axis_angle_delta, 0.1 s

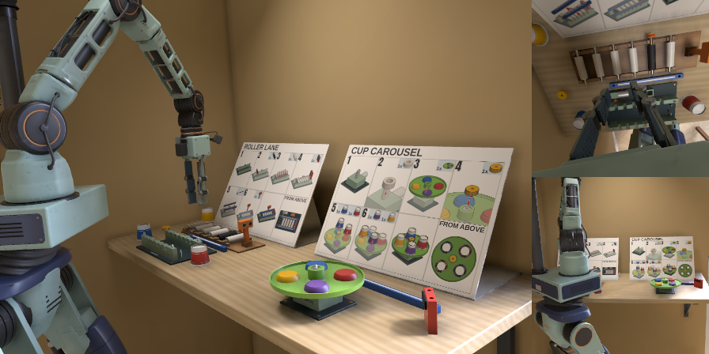R 259 428 930, 0 -1 -100, 74 -67 0, 41. Base. Camera 576 -923 1171, -8 99 -14, 100 7 -7

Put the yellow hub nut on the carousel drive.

position: -4.6 3.8 -0.4; rotation: 0.00 0.00 -1.00 2.0
base: 0.0 0.0 0.0
